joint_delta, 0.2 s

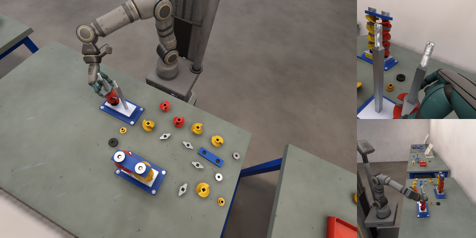R joints 33 2 -1 101 47 65 -40, 459 -90 902, 0 50 -87, 100 0 0, 35, tips 13 7 105, 13 71 105, 5 37 54. Torso joints 314. Base. Camera 707 327 1502, -41 -12 -90, -44 90 8

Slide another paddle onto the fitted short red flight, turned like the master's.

R500501500497499502502502t500498500i500501500m500500500 B500500500
